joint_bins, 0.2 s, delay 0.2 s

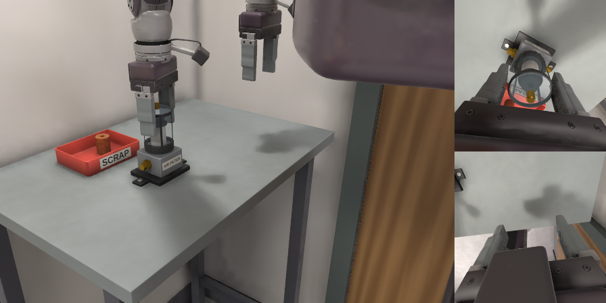R joints 37 29 38 109 0 4 -23, 291 -366 177, 0 0 -100, -24 -97 0, 80. L joints -43 74 17 46 0 43 43, 438 -170 108, -1 1 -100, 1 100 1, 67. Torso joints 927. Base. Camera 81 495 389, 28 -86 -42, -95 -32 1

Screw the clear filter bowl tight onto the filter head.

128 128 128 128 128 128 128 216 128 129 127 127 128 129 129 182 128 128 128 128
